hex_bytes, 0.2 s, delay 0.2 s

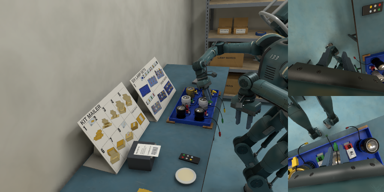R 331 716 1247, 25 90 -36, -53 -19 -83, 21. L 376 626 839, 0 100 0, -61 0 79, 39. Base. Camera 1605, -5 47 88, 100 10 0

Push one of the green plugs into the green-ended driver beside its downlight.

8027F881D800800800CFC800800800800800800A53800800800
